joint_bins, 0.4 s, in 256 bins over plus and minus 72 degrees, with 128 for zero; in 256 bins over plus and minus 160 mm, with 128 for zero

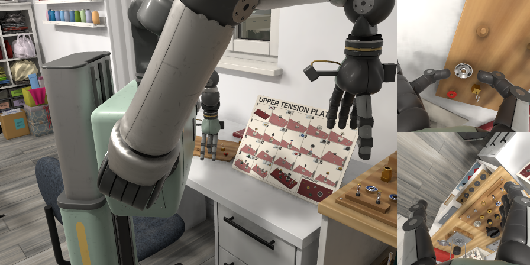R joints 155 18 -123 94 -84 59 60, 467 -131 376, 0 0 -100, 0 100 0, 126, tips 0 -75 145, 23 74 147, 0 74 147, -23 74 147. L joints 26 137 -79 127 -35 12 -2, 134 589 23, -1 0 -100, 7 100 0, 41, tips 0 30 129, 23 -102 129, 0 -29 130, -23 -102 129. Torso joints 566. Base. Camera 261 -788 629, -12 93 -35, 99 11 -4

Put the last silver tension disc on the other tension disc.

128 128 128 128 128 128 128 255 128 128 128 128 128 128 128 128 128 128 128 128 128 128 128 128 128 128 128 66 128 123 127 128 128 128 128 131 128 128 128 128 128 128 128 128
